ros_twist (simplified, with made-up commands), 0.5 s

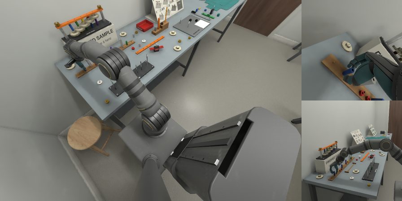R 665 65 37, 0 0 -100, 100 0 0, 23, tips 12 21 104, 20 57 106, 6 57 105. Base. Camera -17 114 551, 31 -32 -90, -72 -69 0

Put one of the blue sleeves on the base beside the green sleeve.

twist: {linear: {x: 0.000, y: 0.000, z: 0.000}, angular: {x: 0.00, y: 0.00, z: 0.00}}
gripper: {position: 0.000}
thumb: {thumb_x: 0.000, thumb_y: 0.015, thumb_z: 0.001}
index: {index_x: 0.000, index_y: -0.018, index_z: 0.000}
middle: {middle_x: 0.000, middle_y: -0.016, middle_z: 0.001}
cmd_vel: {linear: {x: 0.000, y: 0.000}, angular: {z: 0.000}}
